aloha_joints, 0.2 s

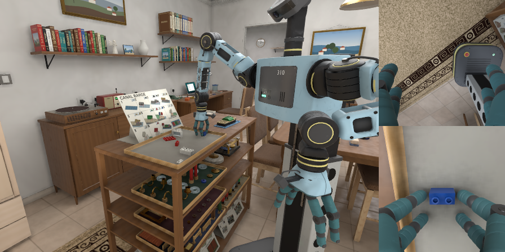R joints -34 146 -48 124 27 10 56, 215 -500 22, 0 0 -100, 75 66 -1, 39, tips 19 -27 131, 19 28 131, -19 28 131, -19 -28 131. L joints 71 101 -92 137 -103 73 -52, 282 344 69, 0 0 -100, 0 -100 0, 112, tips 19 66 131, 19 -66 131, -19 -66 131, -19 66 131. Torso joints 740. Base. Camera 663 667 421, -29 -92 -27, -95 31 -2
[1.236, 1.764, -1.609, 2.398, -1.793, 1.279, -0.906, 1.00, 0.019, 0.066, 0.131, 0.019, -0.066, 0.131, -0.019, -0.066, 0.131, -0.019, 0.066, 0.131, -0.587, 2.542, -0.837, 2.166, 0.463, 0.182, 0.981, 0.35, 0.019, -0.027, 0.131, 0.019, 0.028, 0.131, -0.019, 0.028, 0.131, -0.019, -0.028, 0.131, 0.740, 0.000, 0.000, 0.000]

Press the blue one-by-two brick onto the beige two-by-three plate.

[1.236, 1.764, -1.609, 2.398, -1.793, 1.279, -0.906, 1.00, 0.019, 0.066, 0.131, 0.019, -0.066, 0.131, -0.019, -0.066, 0.131, -0.019, 0.066, 0.131, -0.587, 2.542, -0.837, 2.166, 0.463, 0.182, 0.982, 0.25, 0.019, -0.024, 0.131, 0.019, 0.023, 0.131, -0.019, 0.022, 0.130, -0.019, -0.022, 0.130, 0.740, 0.000, 0.000, 0.000]
